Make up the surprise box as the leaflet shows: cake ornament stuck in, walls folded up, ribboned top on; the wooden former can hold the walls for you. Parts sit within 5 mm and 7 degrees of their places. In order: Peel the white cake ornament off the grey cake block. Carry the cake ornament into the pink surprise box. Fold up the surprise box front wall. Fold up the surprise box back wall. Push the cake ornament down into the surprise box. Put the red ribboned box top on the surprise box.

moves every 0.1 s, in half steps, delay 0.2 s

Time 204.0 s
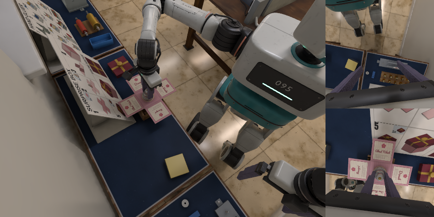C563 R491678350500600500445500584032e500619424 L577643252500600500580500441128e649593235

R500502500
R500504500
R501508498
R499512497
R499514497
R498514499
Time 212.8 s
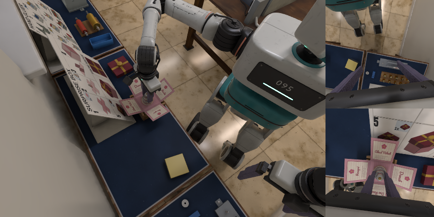C563 R491685350500600500445500584032e500619424 L578643252500600500580500441128e649593235

R497522501
R497524501
hold
hold
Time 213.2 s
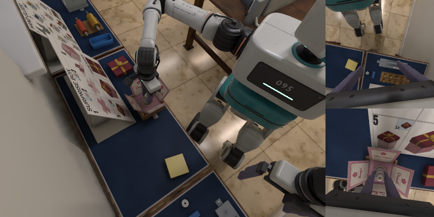C563 R491687350500600500445500584032e500619424 L578642252500600500580500441128e649593235

R496524500
R496526500
R496528500
R496530500
R496532500
R496536500
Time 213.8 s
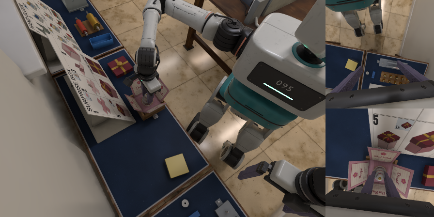C563 R491687350500600500445500584032e500619424 L578642252499600500580500441128e649593235

hold
R495538501
R495540501
R496542500
hold
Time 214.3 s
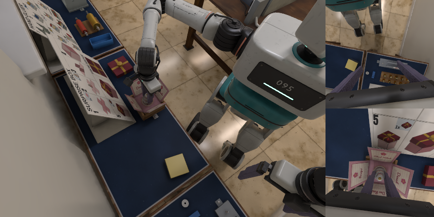C563 R491687350500600500445500584032e500619424 L578642252499600500580500441128e649593235

hold
R496538500
R495532501
R495526501
R495518501
